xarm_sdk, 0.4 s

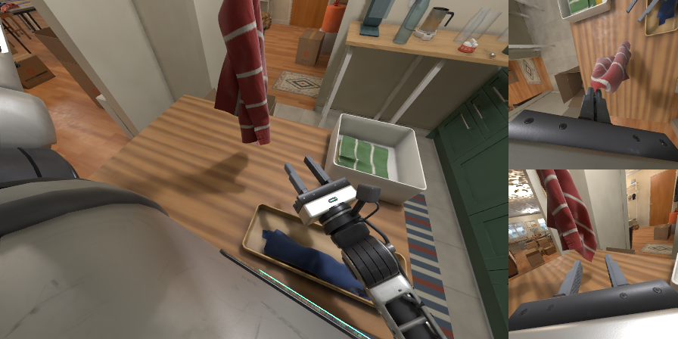R 358 57 1030, 62 78 0, 78 -62 0, 42. L 420 235 1327, 35 0 -94, -90 28 -33, 2. Base. Head 29 54. Camera 104 35 1339, 51 28 -81, 48 -88 0
right.set_servo_cartesian([358.3, 57.1, 1030.1, -176.4, -89.9, 48.0])
right.set_gripper_position(326)
left.set_servo_cartesian([419.6, 235.0, 1327.4, -160.5, 5.6, -105.1])
left.set_gripper_position(16)
base.move(0.0, 0.0, 0.0)
head.move(28.6, 54.3)

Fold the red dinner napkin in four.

right.set_servo_cartesian([357.5, 62.3, 1038.6, -164.5, -89.9, 35.1])
left.set_servo_cartesian([420.1, 234.0, 1328.0, -160.6, 5.6, -91.3])
left.set_gripper_position(28)
base.move(0.0, 0.1, 0.0)
